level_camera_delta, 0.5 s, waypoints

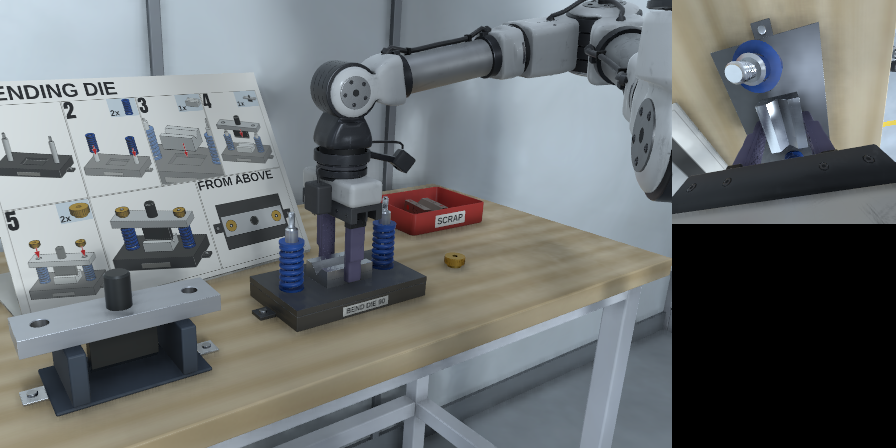R 11 296 747, 0 100 1, 56 0 -83, 49. Base. Camera 1061, 1 31 95, 100 -2 0

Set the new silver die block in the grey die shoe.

R499500501500500500515 B500500500
